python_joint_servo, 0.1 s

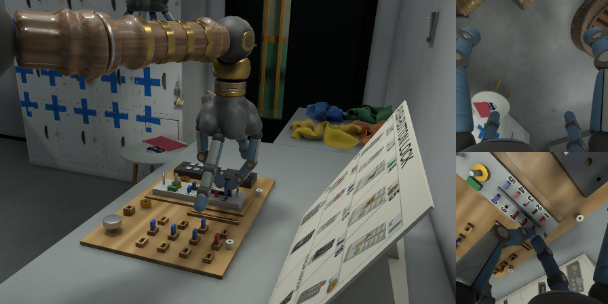R joints 18 78 -86 71 77 -90 67, 796 -37 70, -1 0 -100, 97 -26 -1, 2, tips 0 -11 179, 139 0 163, 0 11 179, -141 0 162. L joints -20 97 80 118 -101 -95 -10, 489 544 283, 0 0 -100, 0 -100 0, 195, tips 0 110 179, 110 0 179, 0 -110 179, -110 0 179. Torso joints 305. Camera 840 -767 402, -5 94 -34, 100 7 3
right.servo_j([0.322, 1.354, -1.503, 1.241, 1.347, -1.566, 1.171])
right.gripper.move(0.002)
right.move_thumb(0.000, -0.011, 0.179)
right.move_index(0.139, 0.000, 0.163)
right.move_middle(0.000, 0.011, 0.179)
right.move_ring(-0.141, 0.000, 0.162)
left.servo_j([-0.342, 1.693, 1.400, 2.063, -1.756, -1.661, -0.169])
left.gripper.move(0.195)
left.move_thumb(0.000, 0.110, 0.179)
left.move_index(0.110, 0.000, 0.179)
left.move_middle(0.000, -0.110, 0.179)
left.move_ring(-0.110, 0.000, 0.179)
torso.move(0.305)

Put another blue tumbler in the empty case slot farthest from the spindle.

right.servo_j([0.325, 1.348, -1.507, 1.245, 1.338, -1.557, 1.166])
right.gripper.move(0.000)
right.move_thumb(0.000, -0.010, 0.178)
right.move_middle(0.000, 0.008, 0.177)
right.move_ring(-0.142, 0.000, 0.161)
